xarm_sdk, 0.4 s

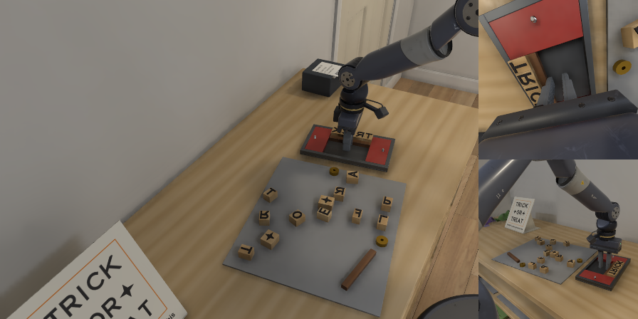R 617 3 822, 0 0 -100, -35 94 0, 18. Camera 138 851 1553, 58 -52 -63, -71 -70 -7
arm.set_servo_cartesian([616.9, 2.7, 822.0, 179.7, 0.0, -159.3])
arm.set_gripper_position(141)

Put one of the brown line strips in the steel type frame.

arm.set_servo_cartesian([615.4, 5.5, 834.6, 179.9, 0.1, -159.3])
arm.set_gripper_position(144)
